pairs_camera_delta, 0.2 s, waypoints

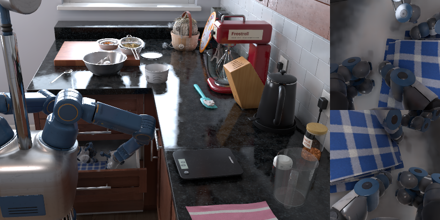R -308 299 2044, -51 43 75, 19 -79 58, 5, tips 0 0 114, 15 27 95, -15 28 95. L -390 279 2079, 67 46 58, 28 56 -78, 6, tips 0 0 114, 15 -28 96, -15 -28 95. Camera 1664, 3 -90 -44

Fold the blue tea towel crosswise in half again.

R: position x=+0 y=-2 z=+5 rotation rx=-1.0 ry=+0.0 rz=-0.4 grip=+3 thumb thumb_x=+0 thumb_y=-4 thumb_z=+2 index index_x=+0 index_y=+0 index_z=+0 middle middle_x=+0 middle_y=+0 middle_z=+1 | L: position x=-1 y=+2 z=+1 rotation rx=+0.3 ry=-0.3 rz=+0.7 grip=+2 thumb thumb_x=+0 thumb_y=+2 thumb_z=+1 index index_x=+0 index_y=+0 index_z=+0 middle middle_x=+0 middle_y=+1 middle_z=+0
